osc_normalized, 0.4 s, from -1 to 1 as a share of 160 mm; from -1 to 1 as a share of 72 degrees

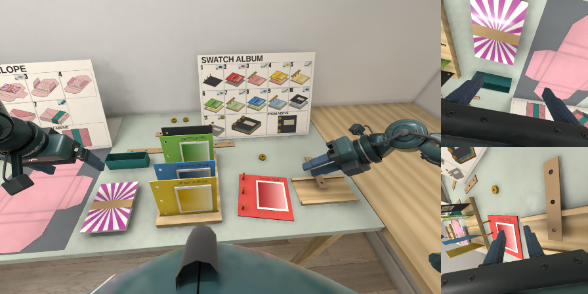R 412 -292 75, 23 61 -76, -6 -77 -63, 34. L 426 328 132, 31 0 -95, 0 100 0, 110. Base. Head -5 45. Camera 110 -7 490, 70 -6 -71, -8 -100 0

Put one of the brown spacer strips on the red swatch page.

[0.133, -0.237, -0.050, -0.447, -0.030, -0.045, 0.38, 0.000, 0.000, 0.000, 0.000, 0.000, 0.000, -1.00, 0.000, 0.000, 0.000, 0.000, 0.000]
